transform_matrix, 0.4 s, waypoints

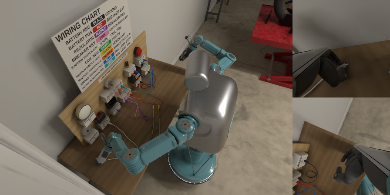R 393 -457 967, 44 80 -41, 9 -49 -87, 10, tips 17 29 107, 18 65 108, 7 43 74. L 545 539 801, 49 14 -86, 28 -96 1, 1, tips 18 -35 105, 19 -57 107, 6 -44 66. Base. Camera 15 678 1927, 35 -52 -78, -87 -49 -6
right matrix: 0.893 0.086 0.443 0.393 -0.348 -0.493 0.798 -0.457 0.287 -0.866 -0.410 0.967; gripper: 0.010; thumb: 0.017 0.029 0.107; index: 0.018 0.065 0.108; middle: 0.007 0.043 0.074
left matrix: 0.825 0.277 0.493 0.545 0.240 -0.961 0.137 0.539 0.512 0.005 -0.859 0.801; gripper: 0.001; thumb: 0.018 -0.035 0.105; index: 0.019 -0.057 0.107; middle: 0.006 -0.044 0.066
base: 0.000 0.000 0.000

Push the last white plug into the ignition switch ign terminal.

right matrix: 0.893 0.086 0.443 0.392 -0.348 -0.493 0.798 -0.458 0.287 -0.866 -0.410 0.967; thumb: 0.018 0.029 0.106; index: 0.017 0.065 0.108
left matrix: 0.819 0.248 0.517 0.538 0.272 -0.962 0.030 0.513 0.505 0.116 -0.855 0.860; gripper: 0.000; thumb: 0.018 -0.037 0.105; index: 0.020 -0.054 0.106; middle: 0.006 -0.045 0.064
